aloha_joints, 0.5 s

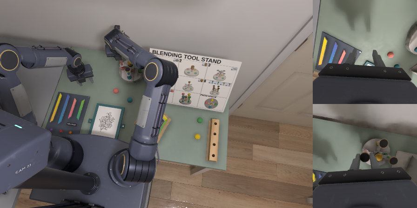R joints -6 59 30 74 -55 56 37, 594 16 143, 24 11 -97, 28 -96 -4, 28. L joints -16 38 -13 108 -19 38 47, 445 166 94, 0 0 -100, 44 -90 0, 48. Torso joints 542. Base. Camera -9 -276 1105, 36 6 -93, 17 -99 0
[-0.287, 0.671, -0.232, 1.877, -0.335, 0.666, 0.823, 0.43, -0.109, 1.029, 0.525, 1.290, -0.959, 0.978, 0.647, 0.26, 0.542, 0.000, 0.000, 0.000]

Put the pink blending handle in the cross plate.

[-0.287, 0.671, -0.232, 1.877, -0.335, 0.666, 0.823, 0.43, -0.103, 1.050, 0.506, 1.300, -0.972, 0.944, 0.657, 0.22, 0.542, 0.000, 0.000, 0.000]
